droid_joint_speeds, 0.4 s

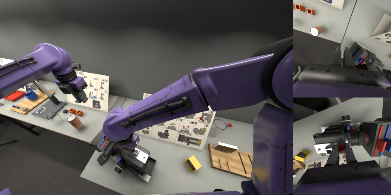R joints 149 -4 63 116 -18 -60 124, 281 70 1073, 0 0 -100, 42 91 0, 23. L joints 131 60 66 101 -27 -122 -110, 479 300 1186, 0 0 -100, -18 -98 0, 12. Torso joints 818. Base. Camera 131 -3 1536, 70 -3 -71, -4 -100 0

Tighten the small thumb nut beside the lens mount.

[0.00, 0.00, 0.00, 0.00, 0.00, 0.00, 0.00, 0.59, 0.00, 0.00, 0.00, 0.00, 0.00, 0.00, 0.00, 0.87, 0.000, 0.000, 0.000, 0.000]
